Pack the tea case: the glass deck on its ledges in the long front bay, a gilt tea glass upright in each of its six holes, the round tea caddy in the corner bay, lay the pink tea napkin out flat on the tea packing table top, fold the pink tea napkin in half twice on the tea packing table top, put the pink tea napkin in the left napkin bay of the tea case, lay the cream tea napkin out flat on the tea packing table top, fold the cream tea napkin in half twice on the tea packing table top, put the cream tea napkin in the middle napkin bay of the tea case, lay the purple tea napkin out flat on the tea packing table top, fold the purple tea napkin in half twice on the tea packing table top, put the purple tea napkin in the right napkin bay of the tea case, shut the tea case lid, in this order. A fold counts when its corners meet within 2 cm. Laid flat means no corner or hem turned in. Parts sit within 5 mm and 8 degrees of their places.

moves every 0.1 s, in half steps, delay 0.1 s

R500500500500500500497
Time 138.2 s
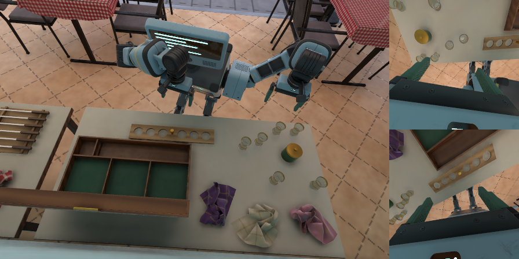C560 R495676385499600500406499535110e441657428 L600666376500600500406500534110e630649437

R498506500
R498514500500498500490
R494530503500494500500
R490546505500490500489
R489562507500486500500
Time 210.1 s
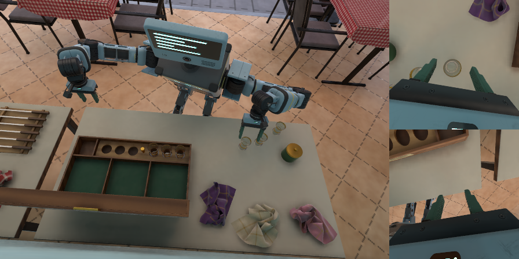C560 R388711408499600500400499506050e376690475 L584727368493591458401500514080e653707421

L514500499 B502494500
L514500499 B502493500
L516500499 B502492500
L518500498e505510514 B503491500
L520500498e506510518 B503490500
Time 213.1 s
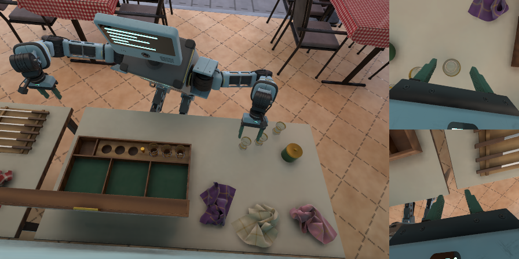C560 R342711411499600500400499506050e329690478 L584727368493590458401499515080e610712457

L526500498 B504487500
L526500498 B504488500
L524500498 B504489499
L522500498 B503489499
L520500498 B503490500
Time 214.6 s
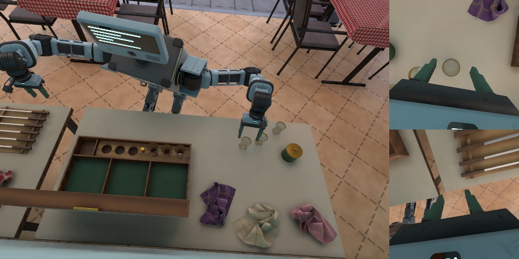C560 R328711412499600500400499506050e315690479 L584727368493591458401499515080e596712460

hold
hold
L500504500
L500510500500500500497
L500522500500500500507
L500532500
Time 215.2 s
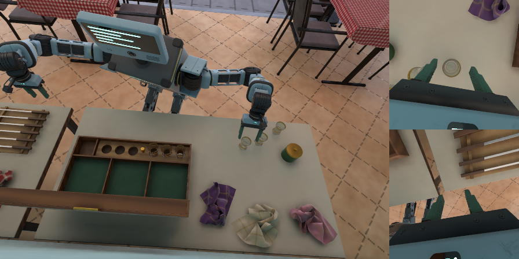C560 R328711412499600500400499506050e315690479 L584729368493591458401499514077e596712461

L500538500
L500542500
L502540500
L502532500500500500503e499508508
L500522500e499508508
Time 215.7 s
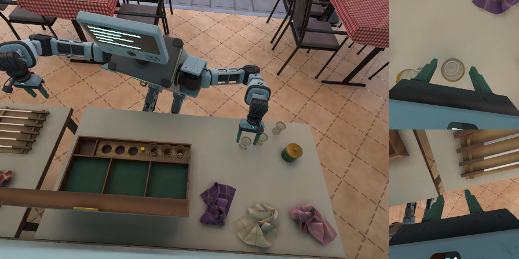C560 R328711412499600500400499506050e315690479 L584740368493591458401500515080e595713464

L500514500500500500497e499504506
Re500498500 L500506500e500504502
hold
hold
L500502500
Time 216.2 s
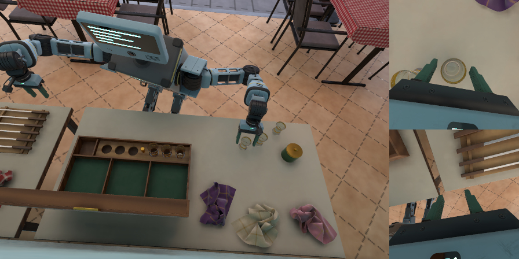C560 R328711412499600500400499506050e315690479 L584742368493591458401499515077e595714465

hold
L500500500500500500503
hold
L500500500500500500497
hold
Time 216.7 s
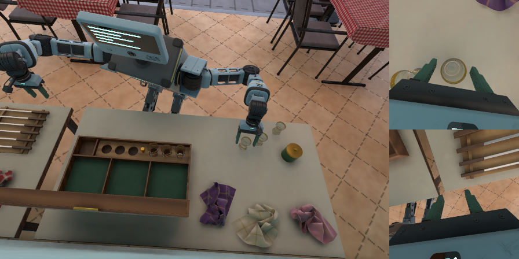C560 R328711412499600500400499506050e315690479 L584742368493591458401500515079e595714465

hold
L500500500500500500497
hold
L500500500500500500497
hold
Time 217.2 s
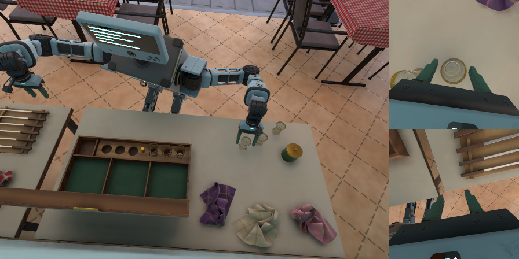C560 R328711412499600500400499506050e315690479 L584742368493591458401500515071e595714465

L500500500500500500497
hold
L500500500500500500497
hold
L500500500500500500497
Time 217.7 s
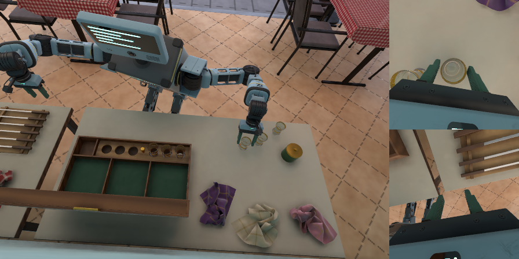C560 R328711412499600500400499506050e315690479 L584742368493591458401500515065e595714465

hold
L502500500500500500497
hold
L500500500500500500497
hold
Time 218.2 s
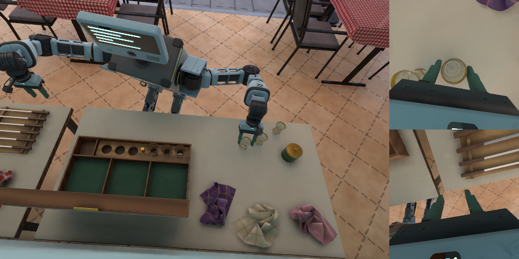C560 R328711412499600500400499506050e315690479 L584742368493591458401499515056e595714465

L500500500500500500497
hold
L500500500500500500497
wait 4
L500492500
L500480500
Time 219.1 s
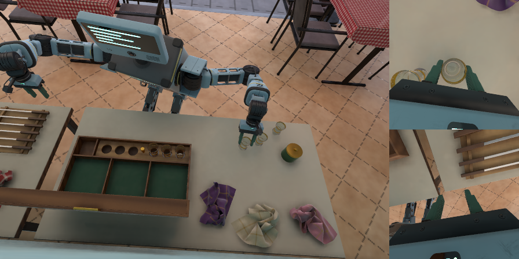C560 R328711412499600500400499506050e315690479 L584742368493591458401500515052e595714465

L500462500
L500444502
L498424500e504490476
L498410498e505490459
L498406496e504484455
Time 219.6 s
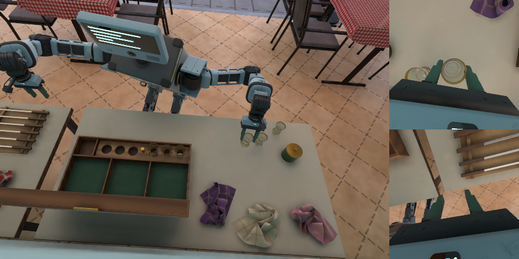C560 R328711412499600500400499506050e315690479 L584729368493591458401500515052e596711461

L494410497e502478452
L474428496500504500500e501474462
L451450494500508500500e498462474
L425474490500512500500e498468478
L405490488500516500500
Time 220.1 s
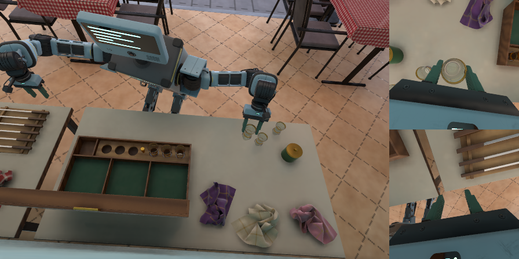C560 R328711412499600501400499506050e315690479 L576707367492591459402499519052e596703449

L399496489498516500500
L399498489498516500500
L400496486500516500500
L400498484500518500500
L402500484500518500500
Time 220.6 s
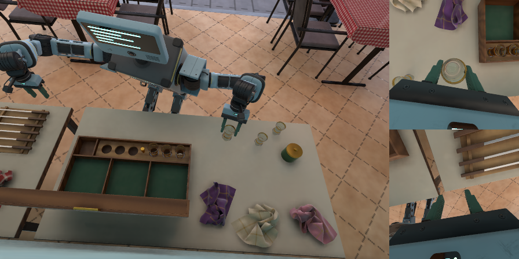C560 R328711412499600500400499506050e315690479 L549706363486591460406500533052e594703432

L400502486500516502500
L402500486500516502500
L400498486500518500500e451516400
Re500500502 L399496489500516500500e446508402
L399498491500516500500
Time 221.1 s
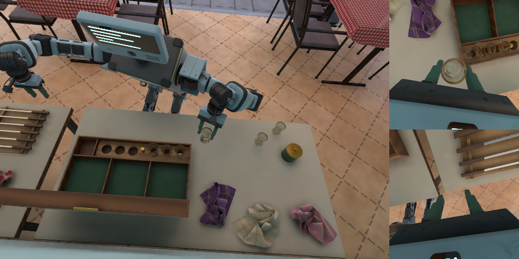C560 R328711412499600500400499506050e315690479 L521706359479590463412500548052e583706405

L399500493500518500500
L397500493500518502500e436490429
L399498497500518502500e441480443
L400496501500518500500e441472449
L398498503500518500500e438470453
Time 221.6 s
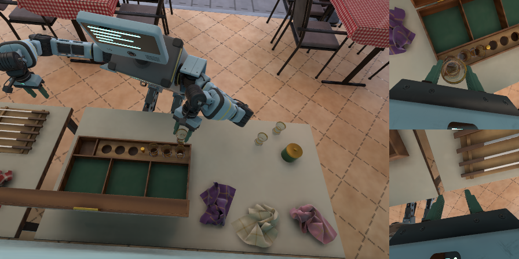C560 R328711412499600501400499506050e315690479 L493706357473591467421500562052e566703386

L398500501498518500500e432478454
L398502501498518502500e422488454
L396500501500518502500e418490457
L394500501500518500500
L394500503500518500500
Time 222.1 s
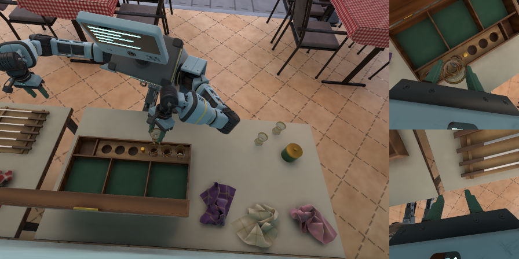C560 R328711412499600501400499506050e315690479 L468706357469591471432500573052e549699376

L396502503500518502500
L400504503500516502500
L416518501500516500500
L434534500498514500500
L464558499e488524495
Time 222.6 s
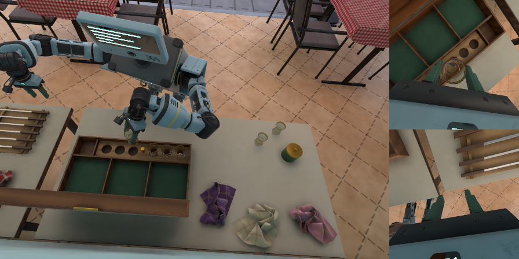C560 R328711412499600500400499506050e315690479 L438709357465591478446500584052e523699368

L486576499
L500574500500500502500
L502562502
L502544502
L502526500
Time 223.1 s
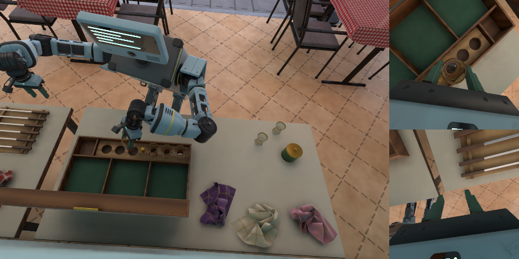C560 R328711412499600500400499506050e315690479 L435727357463590478447500585052e526708368

L502510500
hold
hold
L500500500
L502504498
L502506498
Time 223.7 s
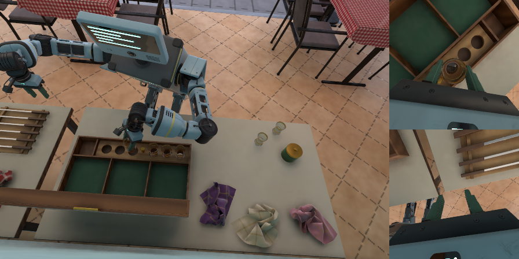C560 R328711412499600500400499506050e315690479 L435729357463590478447500585052e527709368

L502508500
L502510500
L502512500
L502510500
L502508500
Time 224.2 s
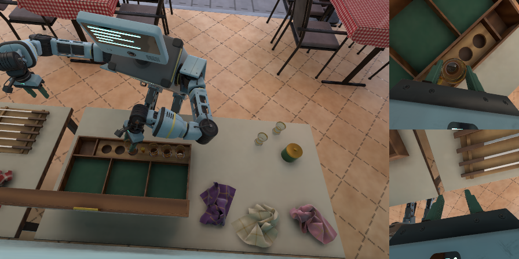C560 R328711412499600500400499506050e315690479 L436732357463590478447500585052e528711368

L500508500
L500510500
L502510500
L502512500
L500512500
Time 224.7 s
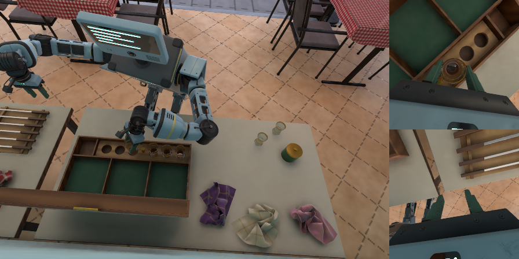C560 R328711412499600500400499506050e315690479 L436735357464590478447500585052e528713368

L500510500
L500510500
L500510502
L500510500
L500510500
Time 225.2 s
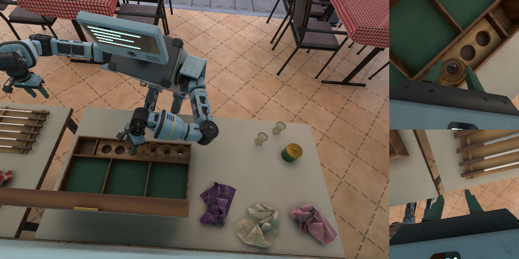C560 R328711412499600500400499506050e315690479 L436738357463590478447500585052e529714368

L500510500
L498510500
L498510500
L500510500
L500510500
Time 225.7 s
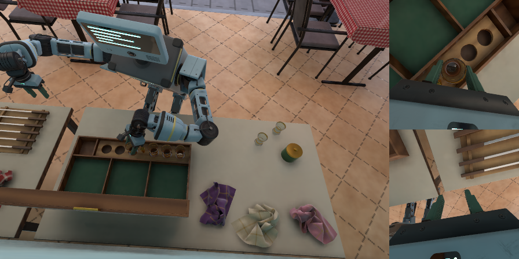C560 R328711412499600500400499506050e315690479 L436740357463590478447500585052e529716368

L500500500
hold
hold
hold
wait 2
L500500500500500500516
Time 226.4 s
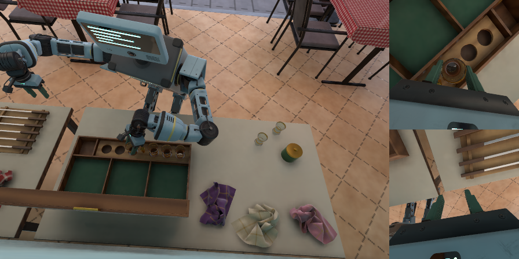C560 R328711412499600500400499506050e315690479 L436740357463590478447500585052e529716368

hold
hold
hold
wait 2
L500488500
L500474500
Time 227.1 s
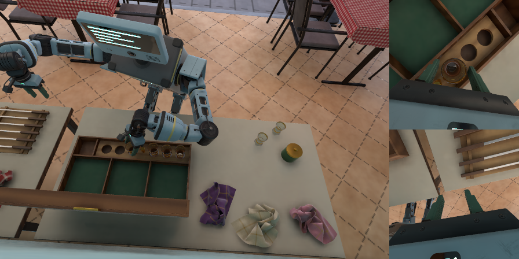C560 R328711412499600500400499506050e315690479 L436740357463590478447500585068e529716368

L502452500
L504434498
L514424499
L526428500500498500505
L552448498500490500500
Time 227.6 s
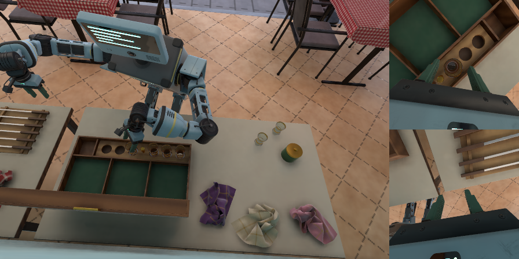C560 R328711412499600500400499506050e315690479 L437726357463590478447500585068e528709368

L576472496500482500500e559480515
L590488496500478500500
L596496498500478500500
L600498497500480498500
L602498497502480498505
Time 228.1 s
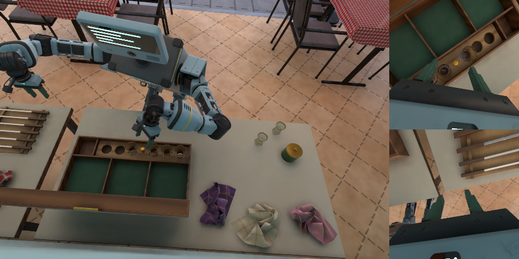C560 R328711412499600500400499506050e315690479 L461718356468590471433500574073e548706375

L602498497502478500500
L600498497500480500500
L600500497500480498500
L598502500500478498500
L600500499500478500500
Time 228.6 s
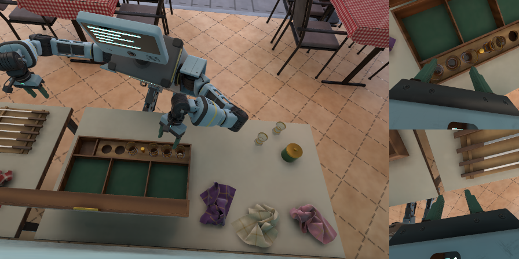C560 R328711412499600500400499506050e315690479 L489718356474590466420500560078e570707389

L600500499502478500500
L600498501502480500505
L600498501500480500500
L601500505500480498500
L599502510500482498497
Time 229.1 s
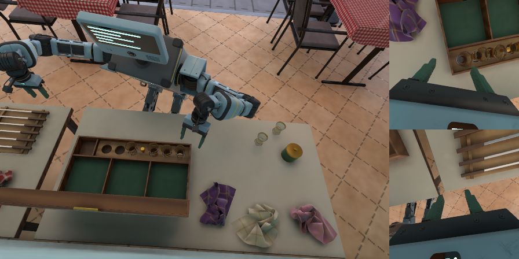C560 R328711412499600500400499506050e315690479 L516718357481590462410499543083e587707411

L598506514500482500500
L596506518500482500500e534498591
L598504522500482500500
L600504522500482500500
L600504520502482498500
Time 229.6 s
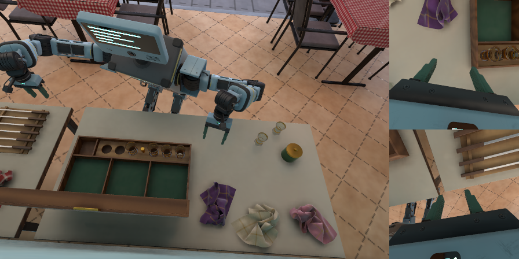C560 R328711412499600500400499506050e315690479 L541719361487590459404499528080e595706433

L600502518500482500500
L600500520500484500500e504506568
L602500521500484498500e501510558
L602502519500482498500e498504552
L598504516500482500500e498504544
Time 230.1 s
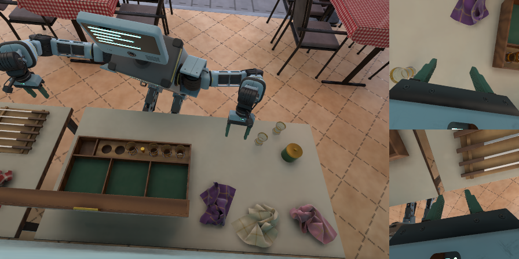C560 R328711412499600500400499506050e315690479 L572719367495590458401500511080e596707456

L598504516500482500500e497506536
L598504516500482500500
L596504516500482498500
L594504518502482498500
L576514516502486500500
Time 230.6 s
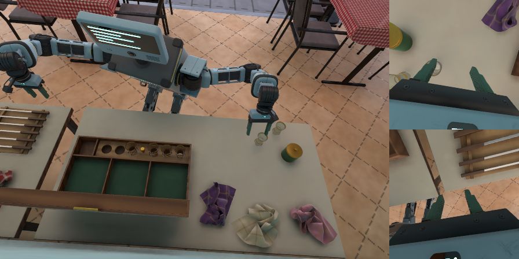C560 R328711412499600500400499506050e315690479 L598721372502590457400500494080e595707464

L553528512500490500500
L527530508e497514516
L508524503e499512508
L500514500e500508502
Le500500500
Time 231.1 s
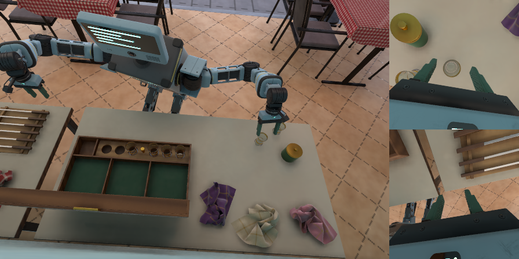C560 R328711412499600500400499506050e315690479 L608727375505591458401500488080e595709467

hold
hold
L500504500500500500503
L500512500500500500497
L500520500500500500497
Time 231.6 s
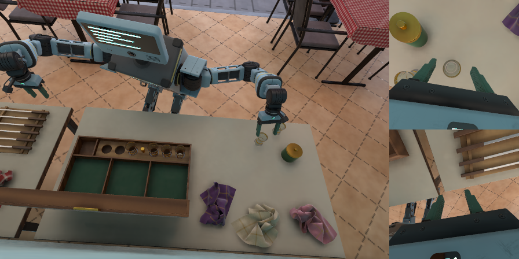C560 R328711412499600500400499506050e315690479 L608728375505591458401500488083e595709468

L502528500500500500497
L502538500
L502542500
L500540500
L498534500e499514506
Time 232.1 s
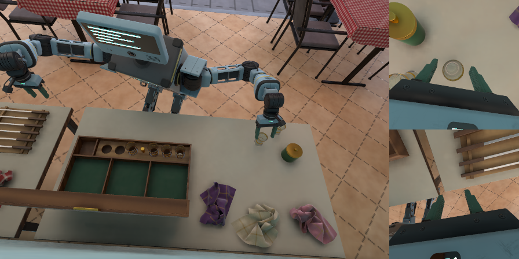C560 R328711412499600500400499506050e315690479 L609736375505591458401500488076e594710470

L498522500
L500514500
hold
hold
hold
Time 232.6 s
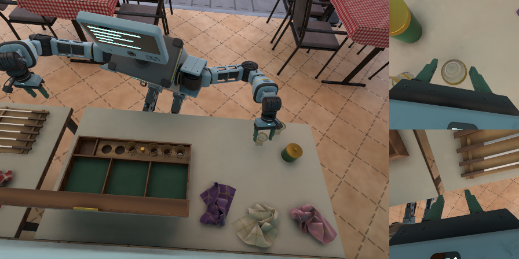C560 R328711412499600500400499506050e315690479 L608742375505591458401500488076e594712471

L498500500500500500497
hold
L500500500
L500500500500500500497
hold
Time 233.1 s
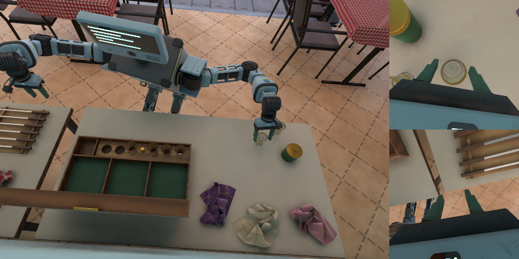C560 R328711412499600500400499506050e315690479 L608742375505591458401500488070e594712471

L500500500500500500497
hold
L500500500500500500497
hold
L500500500500500500497
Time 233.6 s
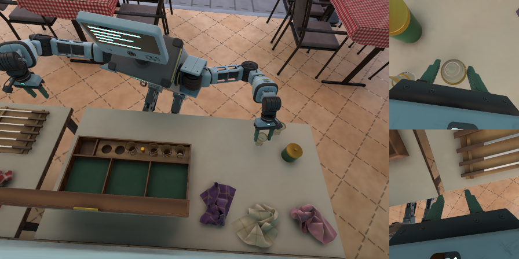C560 R328711412499600500400499506050e315690479 L608742375505591458401500488064e594712471

hold
L500500500500500500497
hold
L500500500500500500497
hold
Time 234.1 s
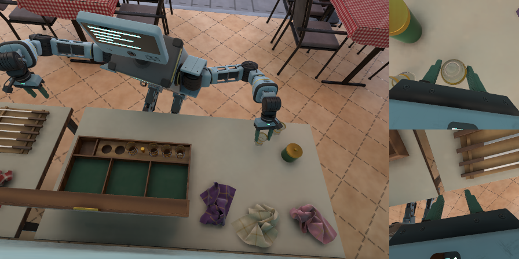C560 R328711412499600500400499506050e315690479 L608742375505591458401500488055e594712471

L500500500500500500497
hold
L500500500500500500497
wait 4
L500492500
L500480500
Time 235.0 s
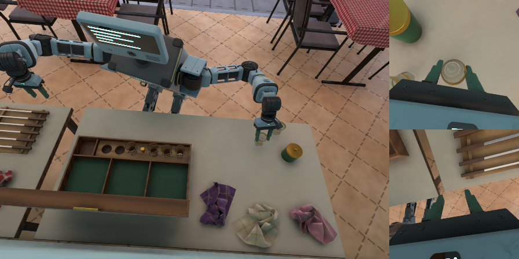C560 R328711412499600500400499506050e315690479 L608741375505591458401500488052e594712471

L500462500
L500444500
L502426500e504486480
L502414500e506484471
L498406498e505476467
